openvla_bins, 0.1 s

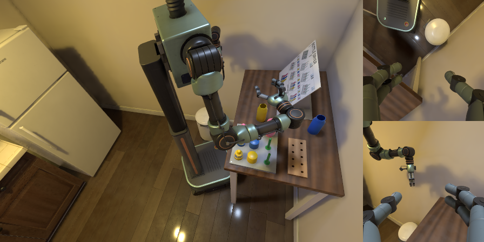R 434 -184 913, -22 -74 64, 95 -31 -4, 73, tips 0 -46 145, 12 44 147, -12 44 146. L 266 -416 1307, 23 60 77, -38 -67 64, 73, tips 0 45 146, 12 -45 147, -12 -45 147. Base. Camera 994, -23 -60 -77

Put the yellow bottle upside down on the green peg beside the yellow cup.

128 128 128 128 128 128 149 128 128 128 128 128 128 128 128 128 128 128 128 128 128 128 149 128 128 128 128 128 128 128 128 128 127 127 119
